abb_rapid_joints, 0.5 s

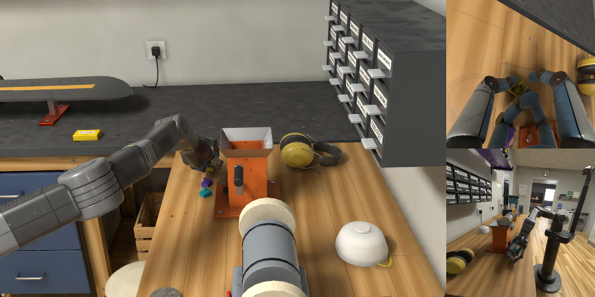R joints -155 -75 -107 62 93 -42 -61, 810 113 28, 66 18 -73, 24 -97 -2, 19, tips 0 -18 148, 30 0 146, 0 17 147, 20 0 104. Camera -11 -864 710, 60 67 -44, 73 -68 -5
MoveAbsJ [-154.9,-74.9,-107.4,62.3,93.3,-42.1,-61.0], vmax, fine, tool0;
g_MoveTo 18.7;
Set_thumb [0.0,-17.7,147.8];
Set_index [30.3,-0.1,146.4];
Set_middle [0.5,17.0,147.5];
Set_ring [20.1,-0.1,103.8];

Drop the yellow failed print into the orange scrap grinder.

MoveAbsJ [-159.5,-65.0,-106.8,56.0,95.0,-55.1,-60.2], vmax, fine, tool0;
g_MoveTo 3.7;
Set_thumb [0.0,-6.6,142.3];
Set_index [30.2,-0.1,146.5];
Set_middle [0.3,1.6,139.7];
Set_ring [20.2,-0.1,103.6];
